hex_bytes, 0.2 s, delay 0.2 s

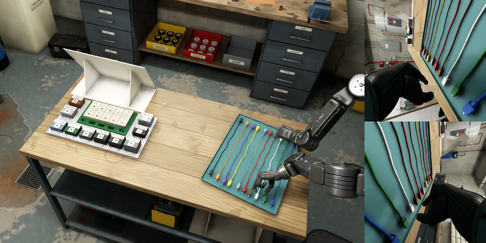R 536 1164 982, 33 73 60, -88 0 48, 11, tips 12 23 105, 13 56 106, 5 37 62, -8 34 55, -18 33 50. L 368 1149 668, -30 78 -56, 88 0 -47, 11, tips 12 -23 104, 13 -56 105, 5 -36 62, -8 -34 55, -18 -33 50. Base. Camera 1214, 3 74 67, 100 -5 0

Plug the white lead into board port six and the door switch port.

8048028058027F47FFDBE80080080080080080080080080080080080080080080080780380F8027E2800DD0800800800800800800800800800800800800800800800800800800
